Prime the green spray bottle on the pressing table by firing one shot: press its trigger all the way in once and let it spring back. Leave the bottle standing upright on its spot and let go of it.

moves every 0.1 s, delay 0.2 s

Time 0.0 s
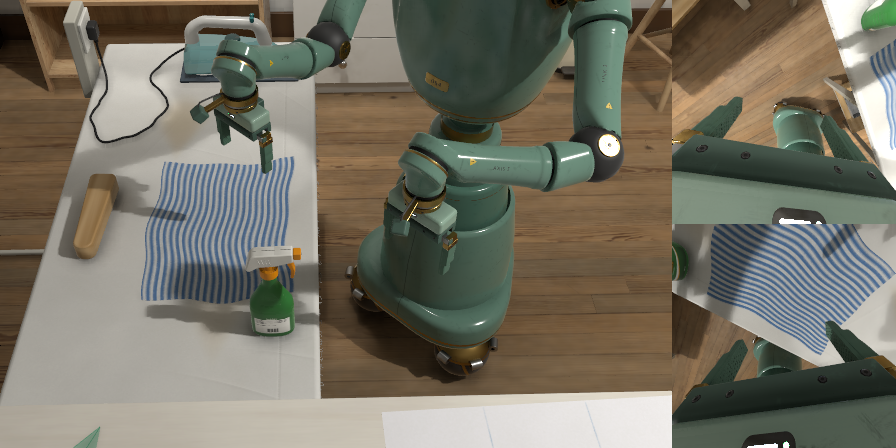C547 R458753533500600500426500567110e498724588 L539753472500600501427500568110e609707486

hold
R503498492497497502500
R507495480492492505500
R510493473489490507500e520502493 L501499500
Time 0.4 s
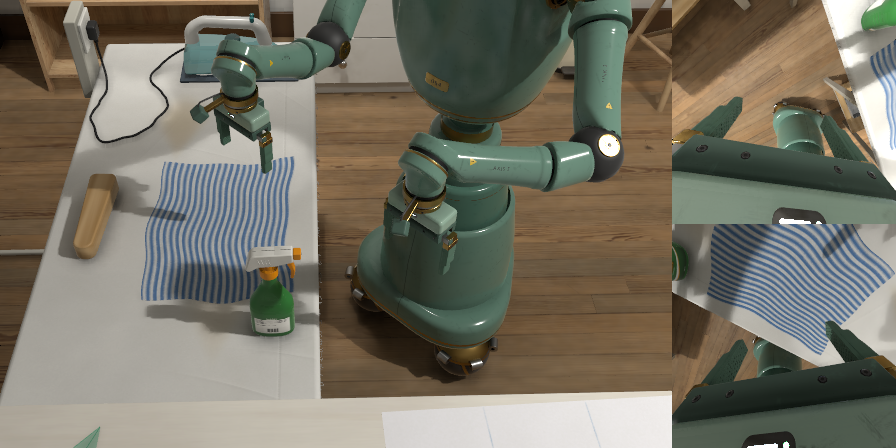C547 R458753532499600498425500566110e500724587 L539753472500600501427500568110e609707487

R511493471488489508500e512504498 L501499501
R510493470488488509500e507504501
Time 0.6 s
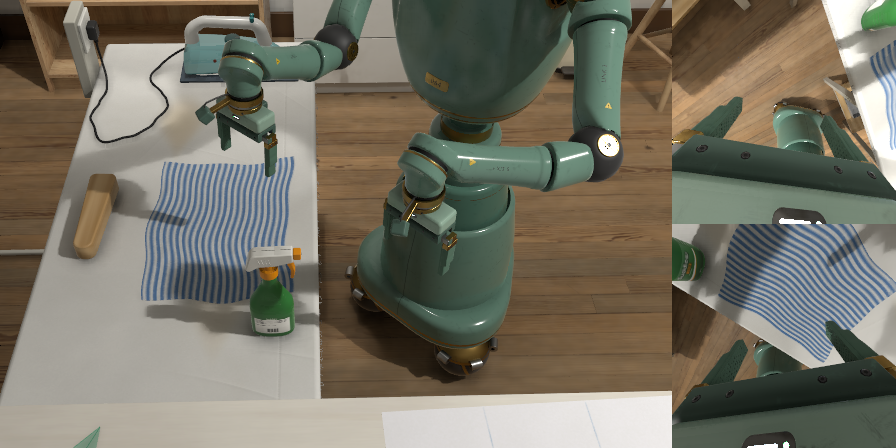C547 R461752526494599490420501560110e504724585 L539753471500600501427500568110e609707487

R510493470488489508500e505504502
R511492470488489508500e504504502
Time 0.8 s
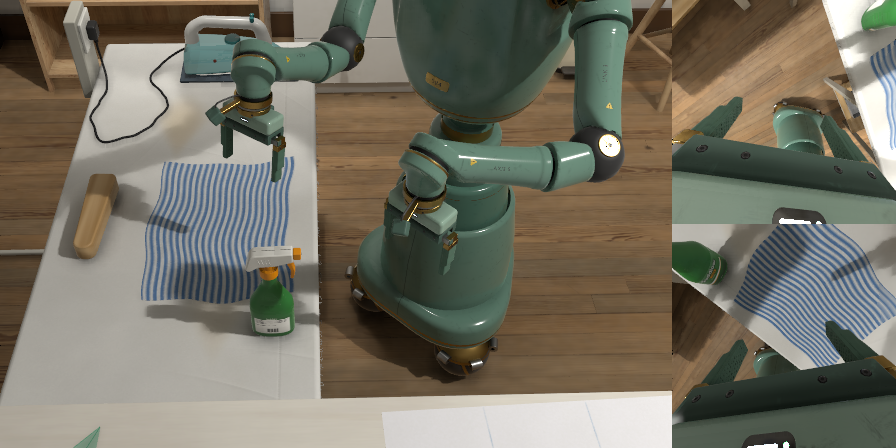C547 R463750519489597480415501552110e506725585 L539753472500600501427500568110e609707487

R512492470488488508500e505504501
R512492470488488508500e510503499
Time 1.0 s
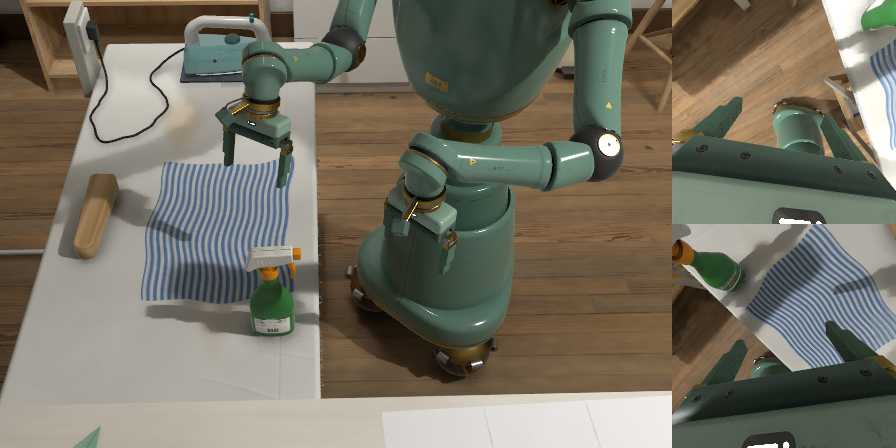C547 R465749513485595471411500545110e506726586 L539753472500600501427500568110e609707487

R512491470488488508500e512502498
R512491470488489508500e507502500
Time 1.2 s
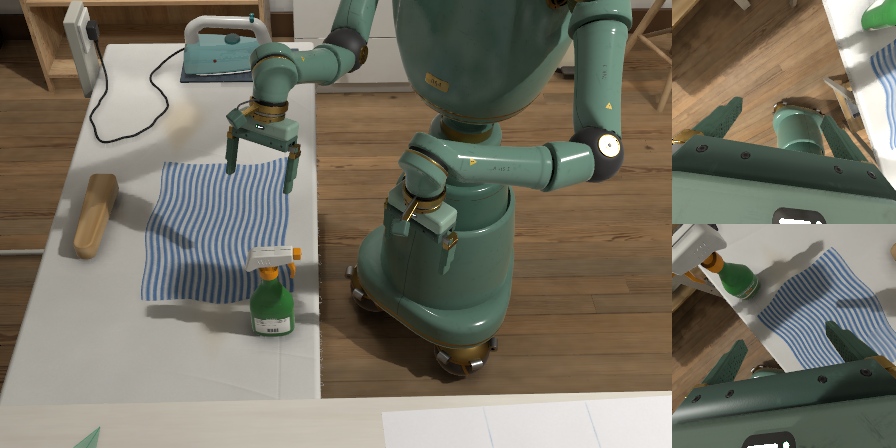C547 R468747506483591462407498537110e508726585 L539753472500600501427500568110e609707486

R512492471488489507500e506502500
R512492471487488507500e510501498
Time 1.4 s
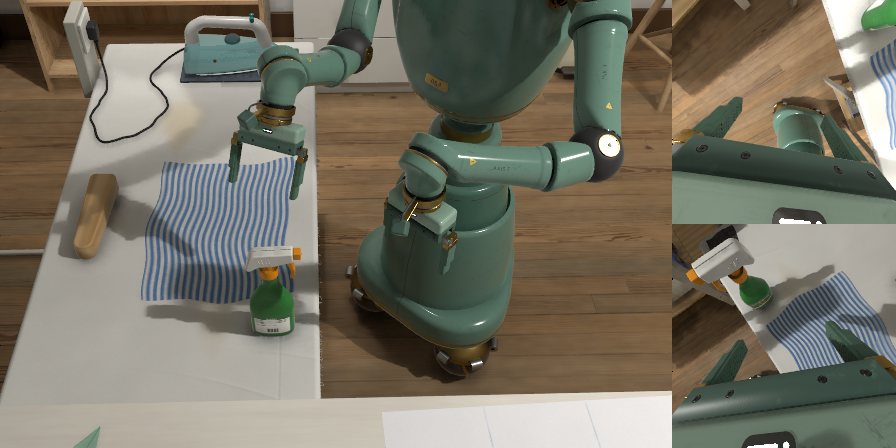C547 R471745499482586452404496529110e510726585 L539753472500600501427500568110e609707486

R512491471487488508500e509500498
R511492474489490508500e501500500
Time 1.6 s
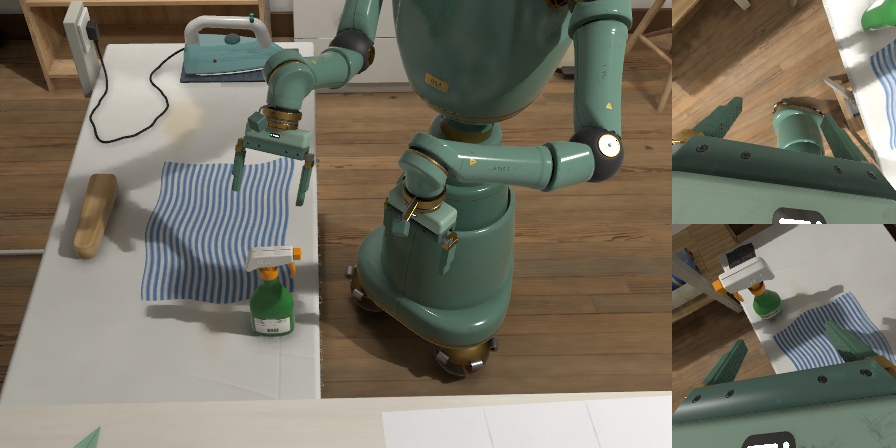C547 R473743493482580443402493521110e512726584 L539753472500600501427500568110e609707486

R509494479491492506500e498500500
R506496487494494503500
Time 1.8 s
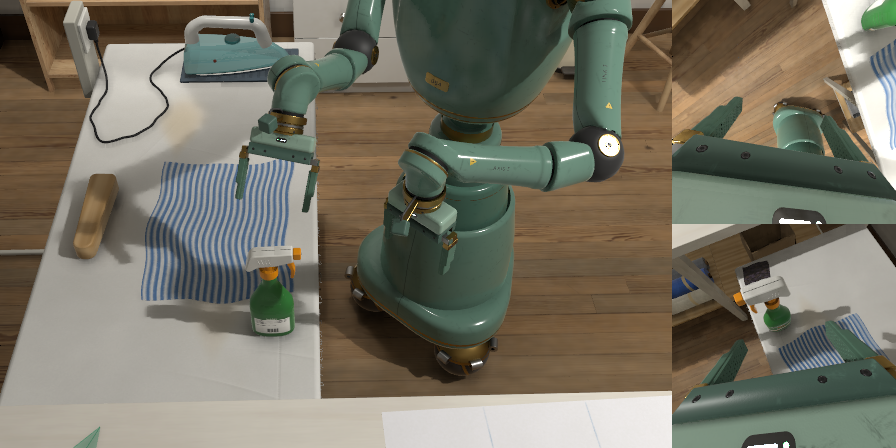C547 R476742486482574435402488514110e512726584 L539753472500600501427500568110e609707487

hold
hold
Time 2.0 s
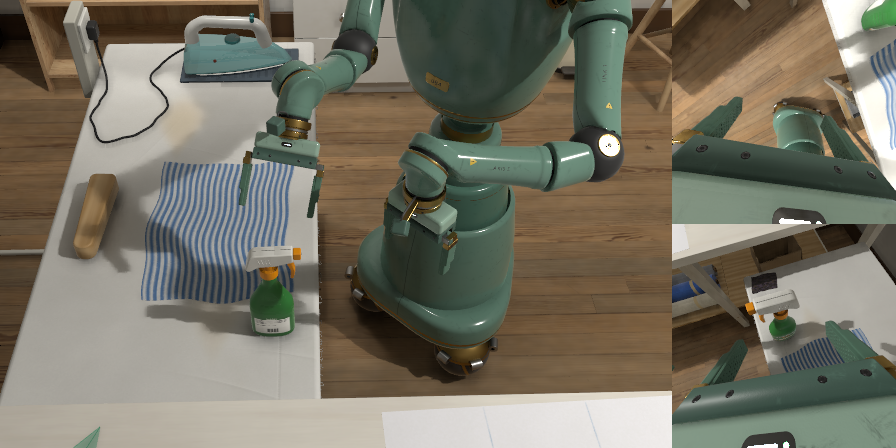C547 R477741483484571431401487510110e512726584 L539753472500600501427500568110e609707487

R500499501
hold
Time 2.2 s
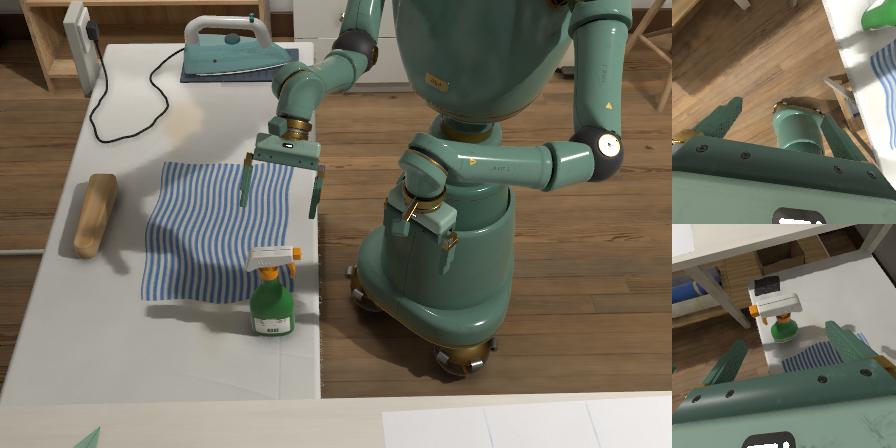C547 R477741483484570431401487509110e512726584 L539753472500600501427500568110e609707487

hold
R500499500 L500499500
R500499500500500501500
Re499504499 Le500502498
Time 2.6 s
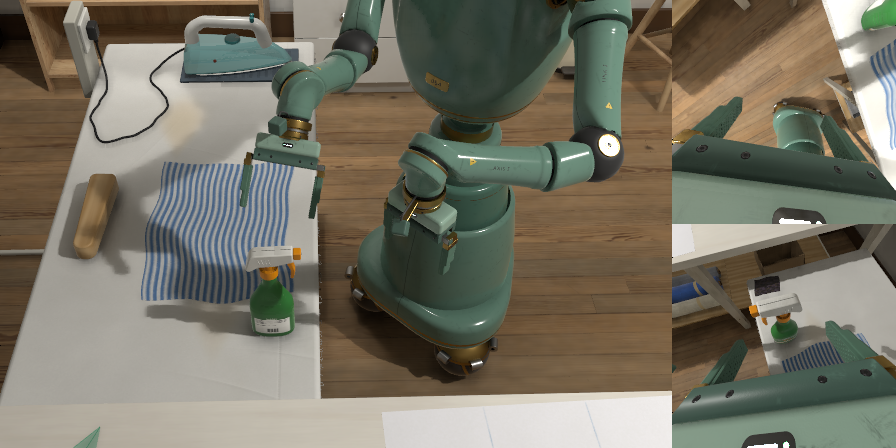C547 R477740483484570431401487509110e512726584 L539753472500600501427500568110e609707487

L500499501
Re497507498 Le501504496
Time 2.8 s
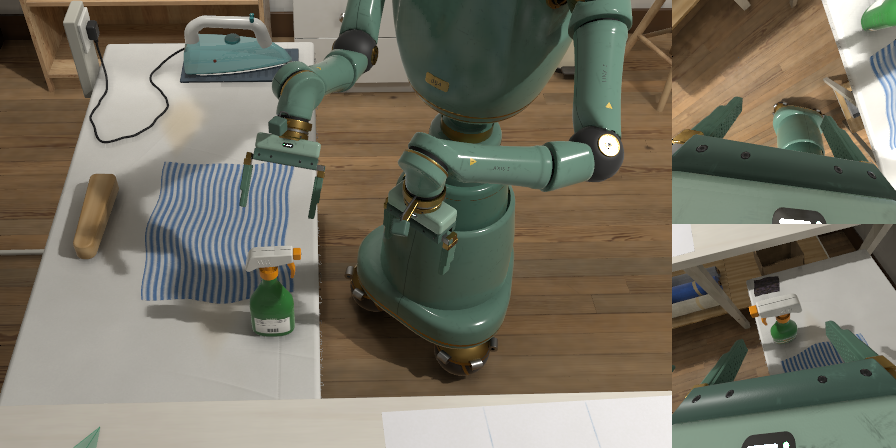C547 R477740483483570430401486509110e512727584 L539753472500600501427500568110e609707486

R500498500e496509497 L501498500e501504495
R500499501e495512496 Le501506494
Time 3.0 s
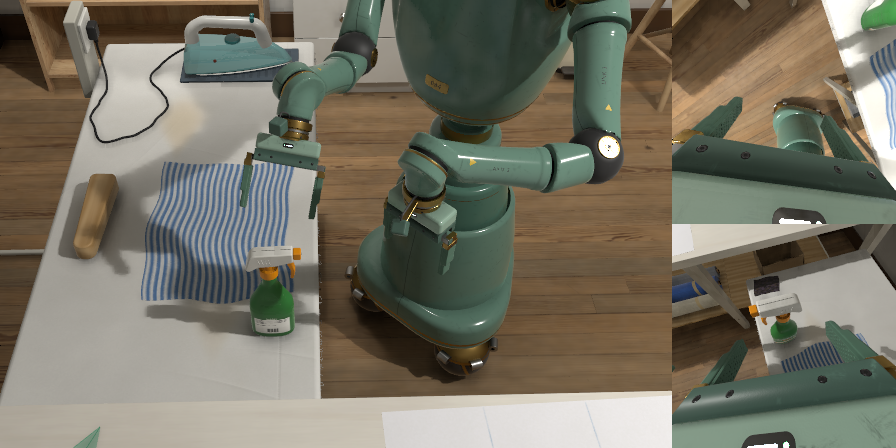C547 R477740483483570430401486509110e512728584 L539753472500600500427500568110e609708486

Re495512496 Le500505493
Re494513495 Le500506493
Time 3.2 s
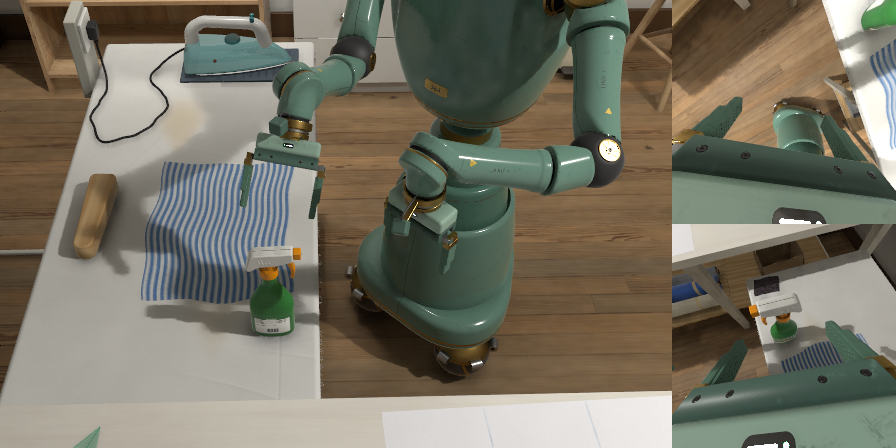C547 R477740483483570430401486509110e511731583 L539753471500600500427500568110e609709484

Re493514495 Le500506492
Re493515494 Le499507491
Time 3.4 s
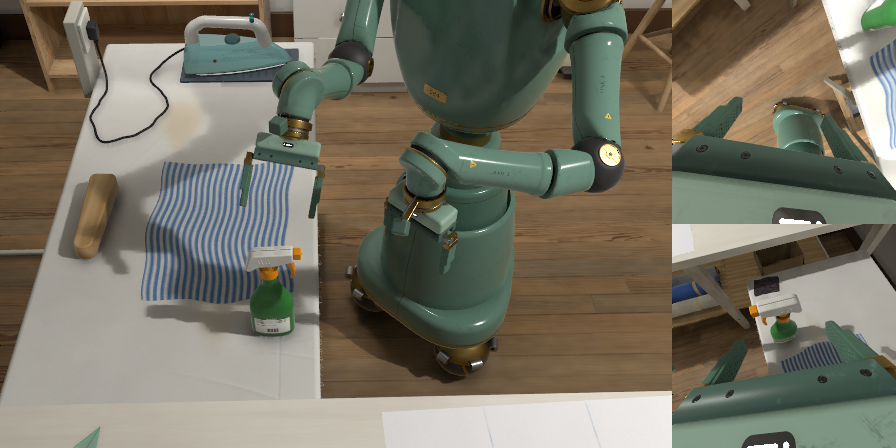C547 R477740483483570431401486509110e509733582 L539753472500600500427500568110e609711483

Re492515493 Le499507491
R500498500e491515493 Le499506490
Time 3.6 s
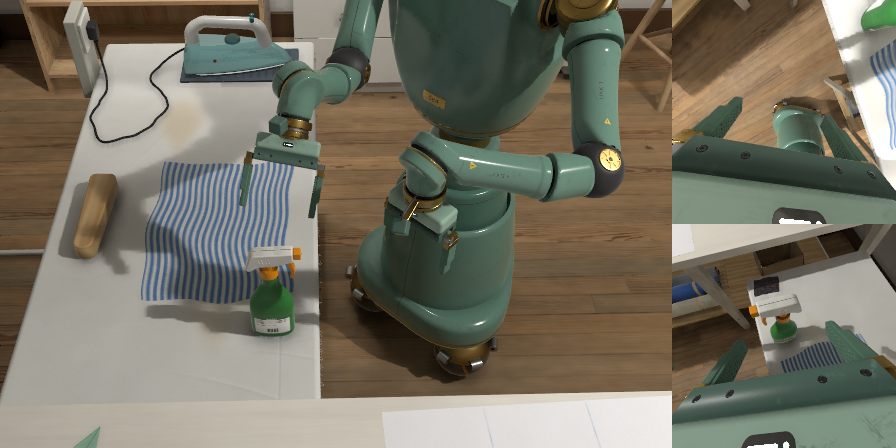C547 R477740483483570431401486509110e508737581 L539753472500600500427500568110e609712481

Re490515492 Le499506490
Re490515492 Le499506490
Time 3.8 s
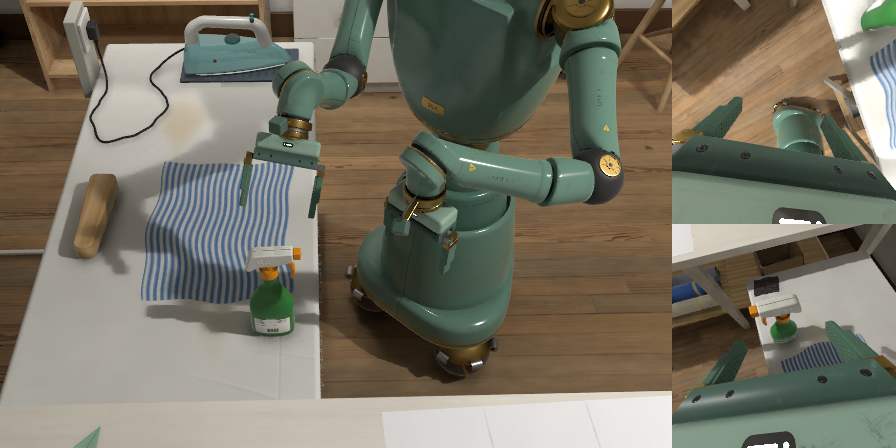C547 R477740483483570431401486509110e506740579 L539753471500600500427500568110e609714479

Re490515492 Le499506490
Re489515491 L500499501e498506490
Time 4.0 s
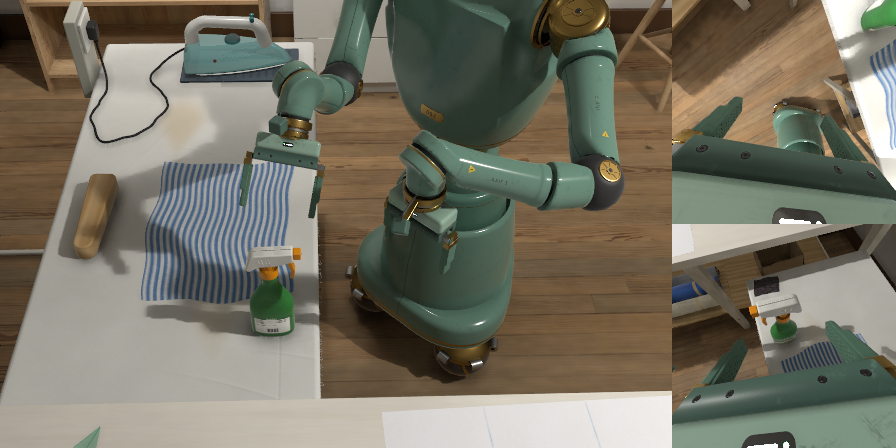C547 R477740483483570431401486509110e504744577 L539753471500600500427500568110e609715476

Re488514491 Le498506490
Re488513491 Le498505491
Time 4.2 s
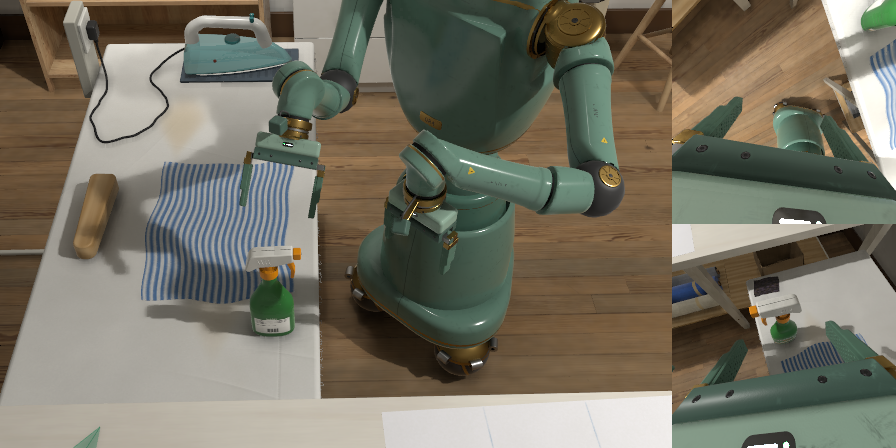C547 R477740483483570431401486509110e501747575 L539753472500600500427500568110e609717474

Re488513491 Le498505491
Re487513490 Le498505491
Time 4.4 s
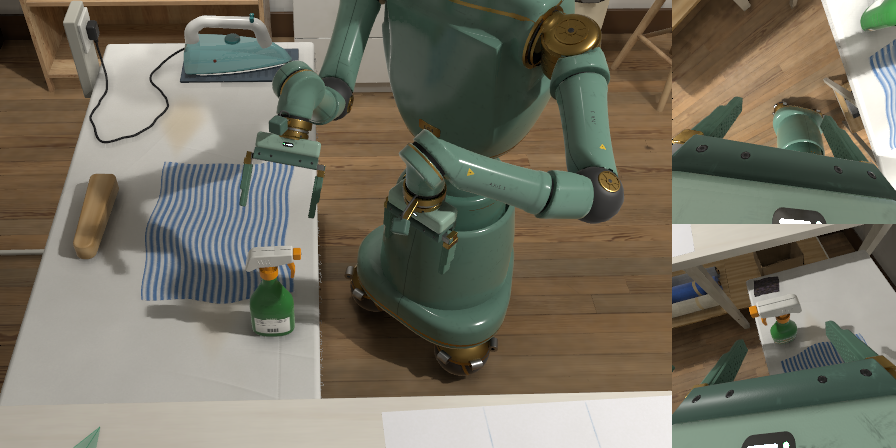C547 R477740483483570431401486509110e499750573 L539753472500600500427500568110e608718472

Re486512490 Le498505491
Re486511490 Le498505492
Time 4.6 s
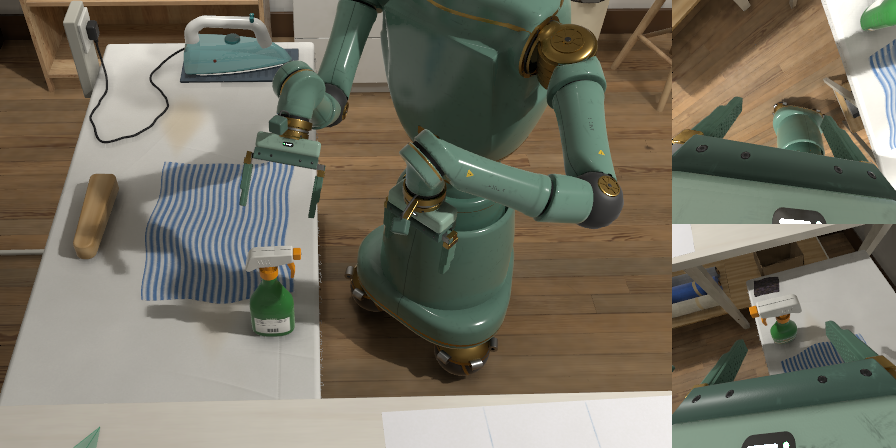C547 R477740483483570431401486509110e496753571 L539753472500600500427500568110e608719470

Re486511490 Le498505492
R500500501e484510490 Le498506492
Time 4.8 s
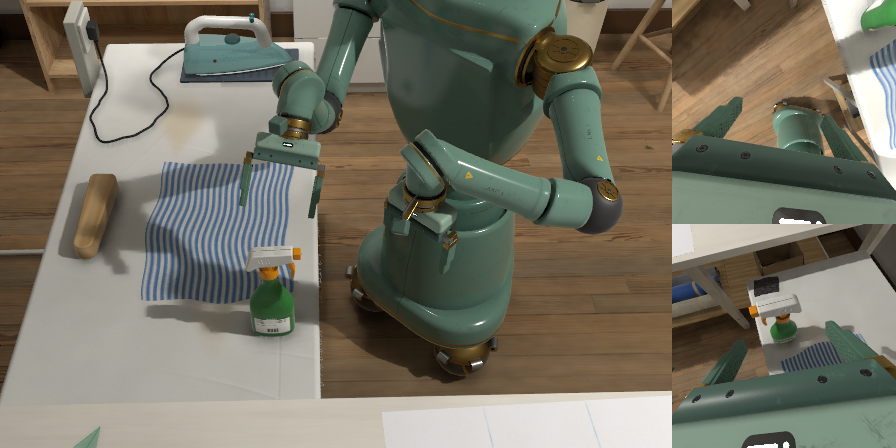C547 R477740483483570431401486509110e493755569 L539753472500600500427500568110e608720468

Re485509491 L500500501e498506493
Re488507492 Le498504494
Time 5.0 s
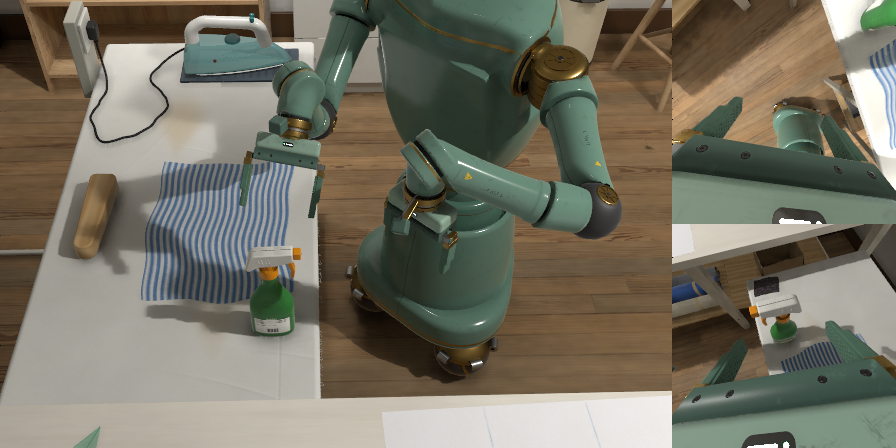C547 R477740483483570431401486509110e490758566 L539753472500600500427500568110e607722467

Re491505494 L500500501e499503496
Re492504495 Le499503497
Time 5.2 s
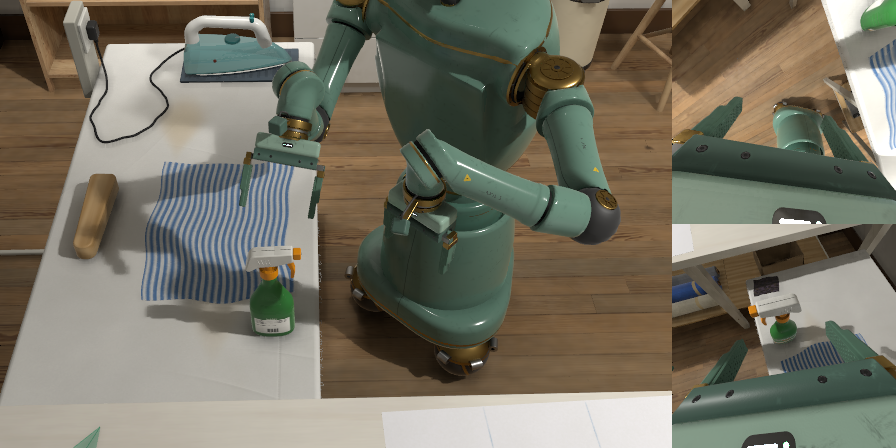C547 R477740483483570431401486509110e487759565 L539753472500600500427500568110e607722465

R500500500
R500501500e496503497 L500501500e500502498
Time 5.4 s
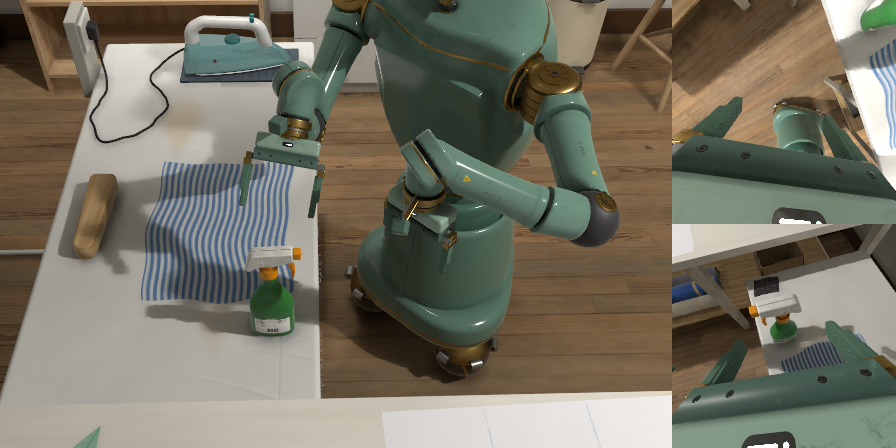C547 R477740483483570431401486509110e485760563 L539753472500600500427500568110e606723464

Re496503498
hold
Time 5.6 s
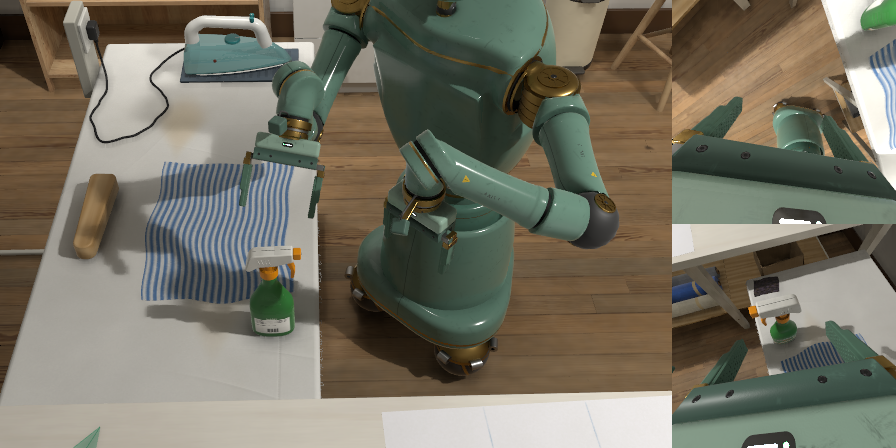C547 R477740483483570431401486509110e484760563 L539753472500600500427500568110e606723464

hold
hold
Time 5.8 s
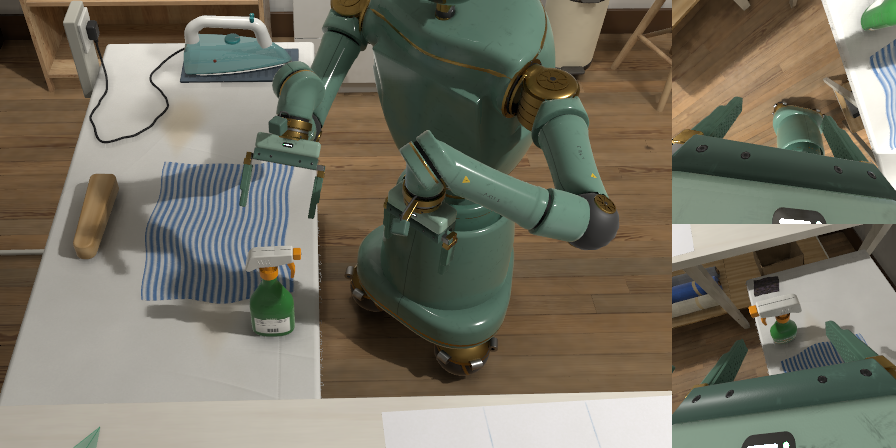C547 R477740483483570431401486509110e483761562 L539753471500600501427500568110e606723464

hold
hold
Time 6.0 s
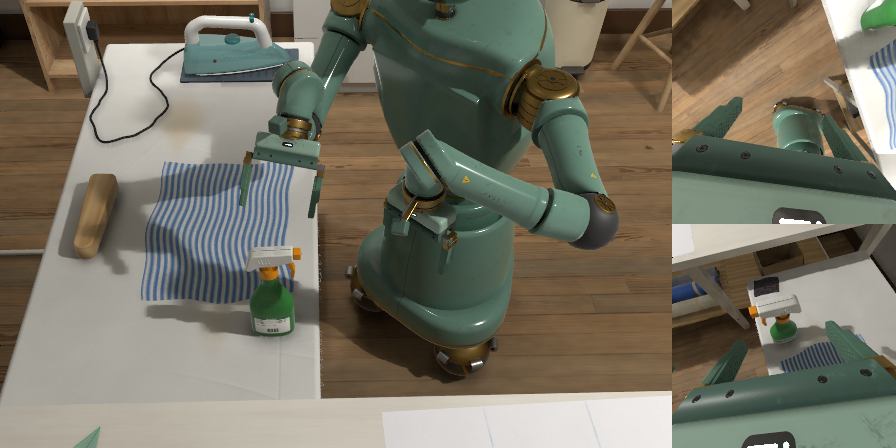C547 R477740483483570431401486509110e484761563 L539753472500600500427500568110e606723464

R497512493495495499500
R495524485490490500500
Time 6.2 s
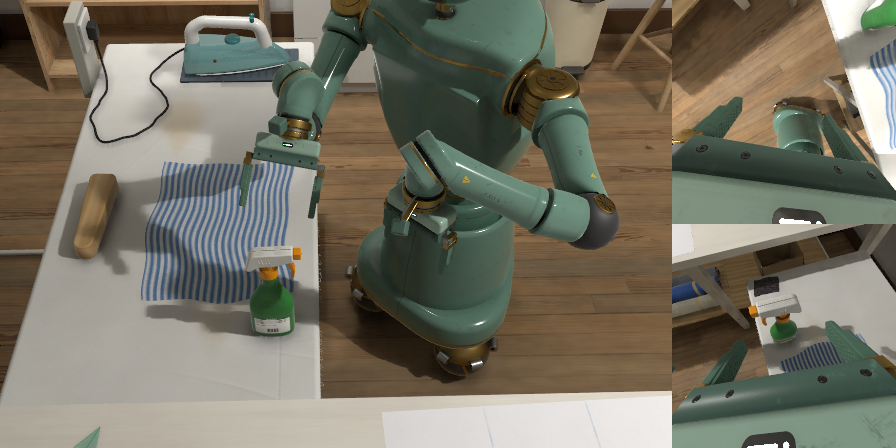C547 R477740483483570431401486509110e484761563 L539753471500600501427500568110e606723464

R495530476489490500500e531527506
R496531468491492500500e527516502
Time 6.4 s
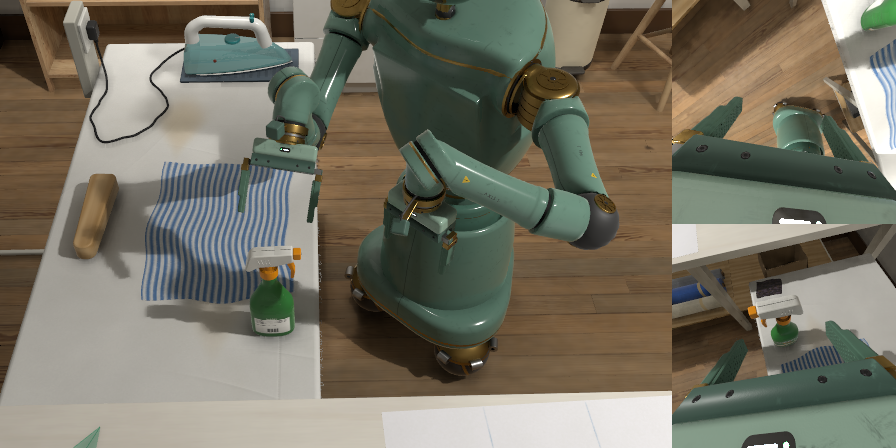C547 R476746480489565425401487502110e490767564 L539753472500600501427500568110e606723464

R497529464494495500500e521504496
R499527464e508496495
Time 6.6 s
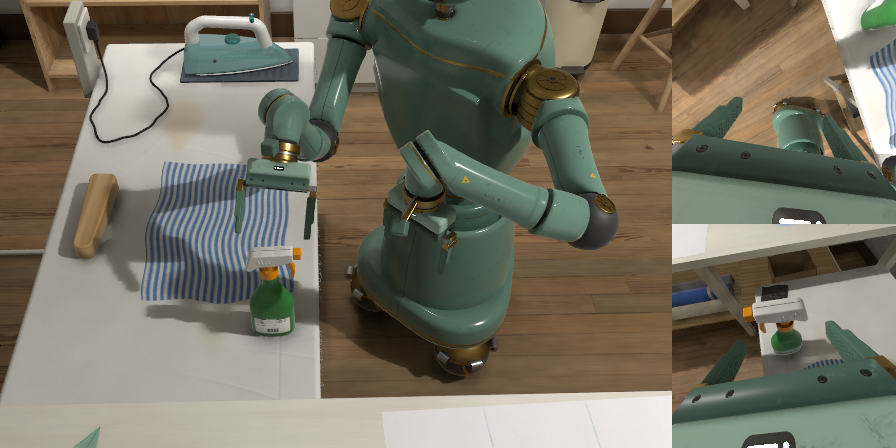C547 R475752473495560420401487497110e495770564 L539753472500600501427500568110e606723464

R500521471e502494495
R499514481
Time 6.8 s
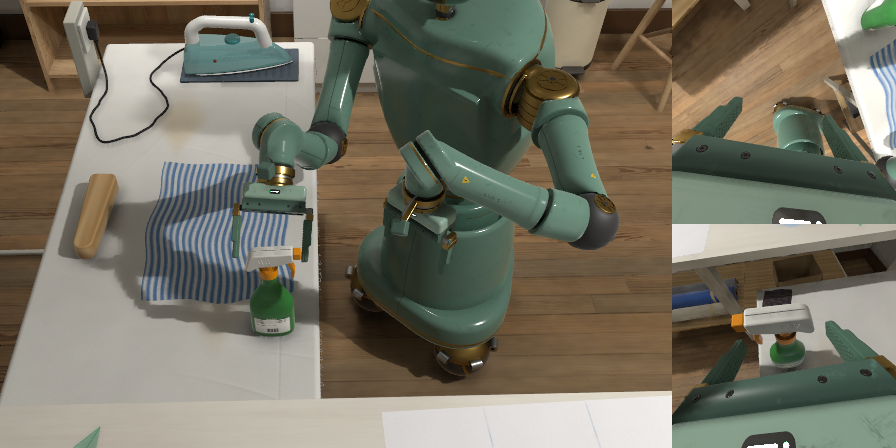C547 R475759464496559419401487495110e497769563 L539753471500600500427500568110e606723464

R500506491
hold
